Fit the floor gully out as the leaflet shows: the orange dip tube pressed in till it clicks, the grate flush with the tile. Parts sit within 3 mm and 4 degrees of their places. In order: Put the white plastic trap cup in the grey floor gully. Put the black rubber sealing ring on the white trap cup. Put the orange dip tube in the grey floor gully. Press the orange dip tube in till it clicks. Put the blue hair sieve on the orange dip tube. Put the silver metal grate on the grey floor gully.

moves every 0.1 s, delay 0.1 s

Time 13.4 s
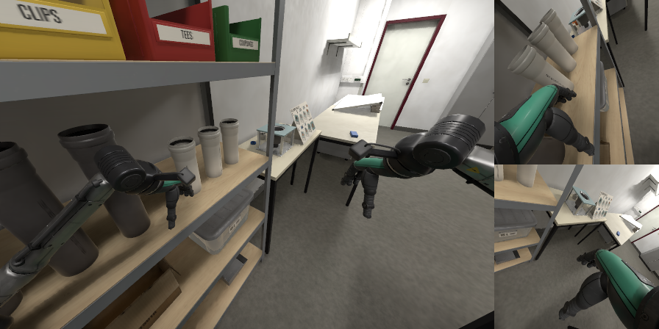C531 R566573328499600499508501600096t515488623i521606624m504606625r487607622l472604602e618560246 L450585329500600500491500400096t515512623i521394624m504394625r487393622l472396602e393583259 E505527

hold
E492501
E470504
E439507
E404511
E374515
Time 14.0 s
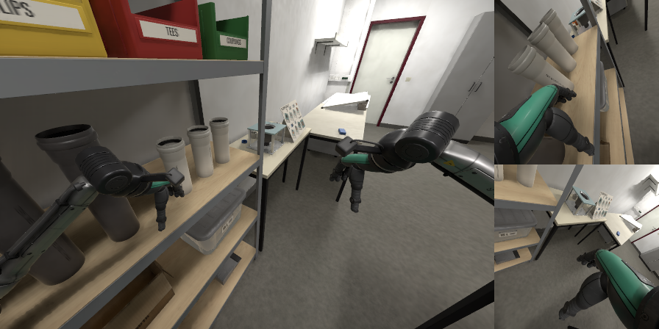C531 R557573333499600499499501600096t515488623i521606624m504606625r487607622l472604602e615560257 L441585325500600500500500400096t515512623i521394624m504394625r487393622l472396602e390583250 E500527

E352518
E343519
E345519
E360517
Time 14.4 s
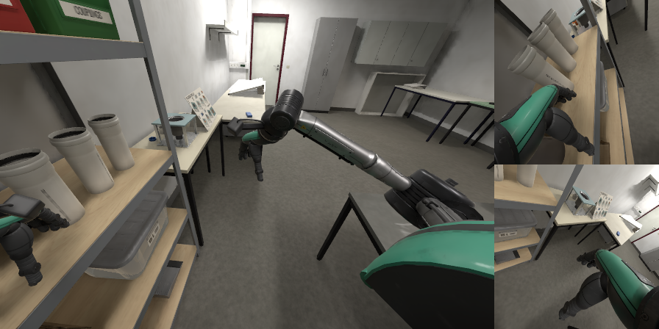C534 R492572348500600499447501585096t515488623i521606624m504606625r487607622l472604602e581558313 L397584281500600500552500415096t515512623i521394624m504394625r487393622l472396602e392581191 E469531

E385514
E419510
hold
hold
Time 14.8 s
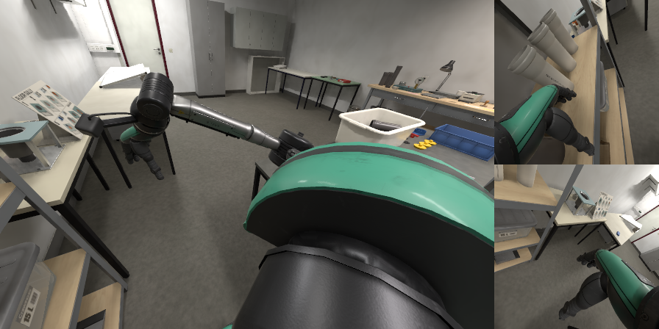C536 R430571329500600499412501548096t515488623i521606624m504606625r487607622l472604602e526558343 L382583224500600500588500452096t515512623i521394624m504394625r487393622l472396602e422581143 E439535

hold
hold
hold
hold
hold
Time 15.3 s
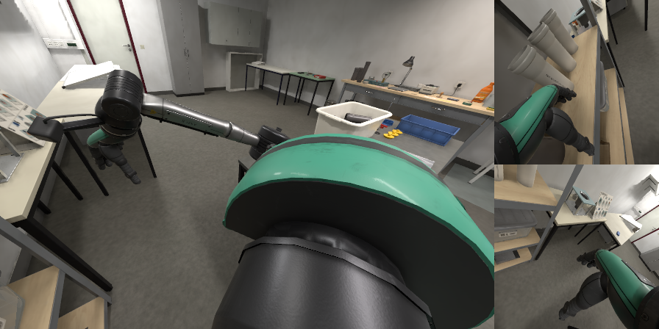C537 R423571324500600499409501541096t515488623i521606624m504606625r487607622l472604602e517558345 L382583215500600500591500458096t515512623i521394624m504394625r487393622l472396602e428581138 E435535

Le501505505
Le505516515
Le508525524
Le510527529
Le511526531
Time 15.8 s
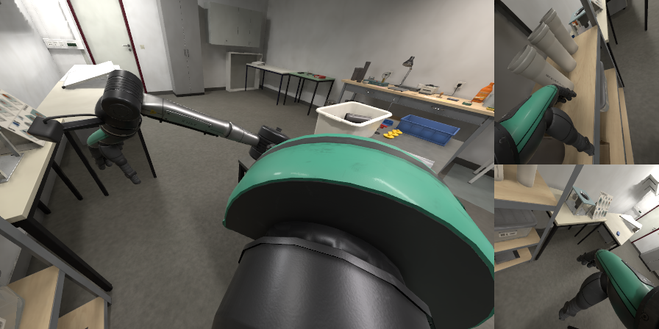C536 R423571324500600499409501541096t515488623i521606624m504606625r487607622l472604602e517558345 L382583215500600500591500458096t515512623i521394624m504394625r487393622l472396602e430586143 E435535

L500501499
L500500499500500500500
hold
hold
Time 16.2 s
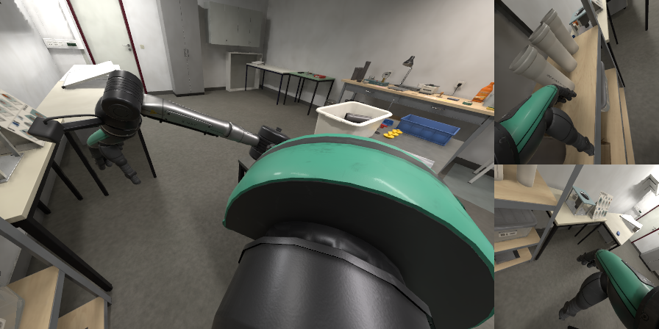C537 R423571324500600499409501541096t515488623i521606624m504606625r487607622l472604602e517558345 L381583215500600500591500458096t515512623i521394624m504394625r487393622l472396602e430586142 E435535

hold
hold
Le497493493
Le497490490
hold
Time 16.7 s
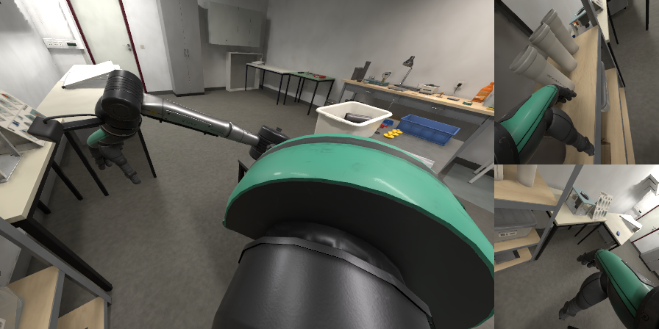C537 R423571324500600499409501541096t515488623i521606624m504606625r487607622l472604602e517558345 L382583215500600500591500459096t515512623i521394624m504394625r487393622l472396602e430585142 E435535

hold
hold
hold
hold
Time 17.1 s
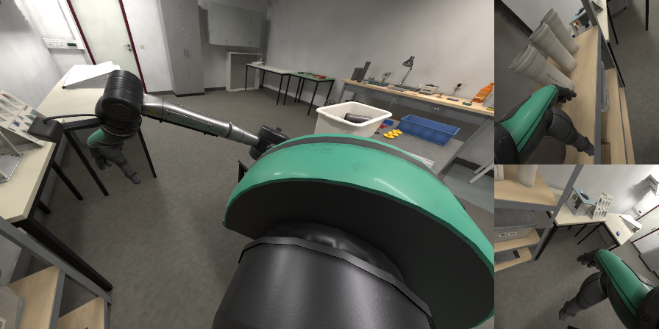C536 R423571324500600499409501541096t515488623i521606624m504606625r487607622l472604602e517558345 L382583215500600500591500459096t515512623i521394624m504394625r487393622l472396602e429584140 E435535

hold
B500499496
B501495486
B502489471
B502484456
